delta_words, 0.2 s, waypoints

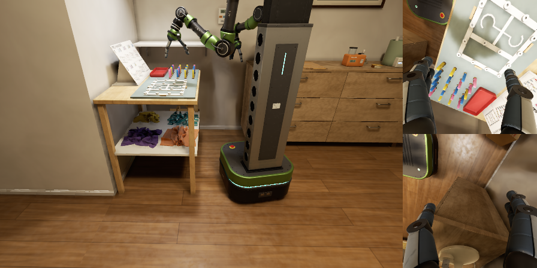R 308 320 1967, 6 100 3, -50 0 86, 126, tips 0 -75 146, 12 74 147, -12 74 147. L -164 215 1521, 10 99 4, -93 10 -36, 126, tips 0 75 145, 12 -74 147, -12 -74 147. Base. Camera 1188, 0 48 88, 100 0 0

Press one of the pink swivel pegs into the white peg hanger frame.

R down 1 L left 1 down 2 away 6t500497500i500504500m500504500 B500500500
